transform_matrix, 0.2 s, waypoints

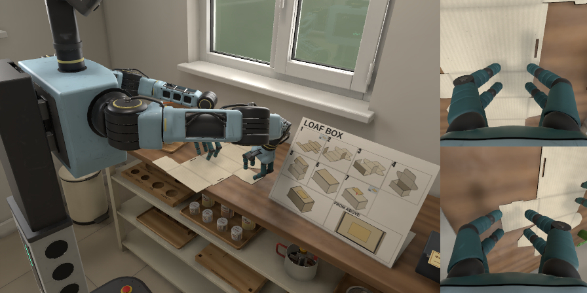R 567 -181 53, 0 37 -93, -1 93 37, 35, tips 18 -26 132, 19 25 131, -19 25 131, -19 -25 131. L 529 45 37, 0 0 -100, -1 100 0, 40, tips 19 28 131, 19 -28 131, -19 -28 131, -19 29 131. Base. Camera -220 -857 718, 59 65 -48, 75 -66 2
right matrix: -1.000 -0.008 0.001 0.567 -0.007 0.928 0.374 -0.181 -0.004 0.374 -0.928 0.053; gripper: 0.035; thumb: 0.018 -0.026 0.132; index: 0.019 0.025 0.131; middle: -0.019 0.025 0.131; ring: -0.019 -0.025 0.131
left matrix: -1.000 -0.010 -0.003 0.529 -0.010 1.000 0.001 0.045 0.003 0.001 -1.000 0.037; gripper: 0.040; thumb: 0.019 0.028 0.131; index: 0.019 -0.028 0.131; middle: -0.019 -0.028 0.131; ring: -0.019 0.029 0.131
base: 0.000 0.000 0.000

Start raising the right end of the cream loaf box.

right matrix: -1.000 -0.008 0.001 0.569 -0.007 0.928 0.373 -0.182 -0.004 0.373 -0.928 0.053; thumb: 0.019 -0.025 0.130; index: 0.019 0.026 0.131; middle: -0.019 0.026 0.131
left matrix: -1.000 -0.012 -0.001 0.529 -0.012 1.000 -0.001 0.044 0.001 -0.001 -1.000 0.037; gripper: 0.042; thumb: 0.019 0.029 0.131; index: 0.019 -0.029 0.131; ring: -0.019 0.028 0.131
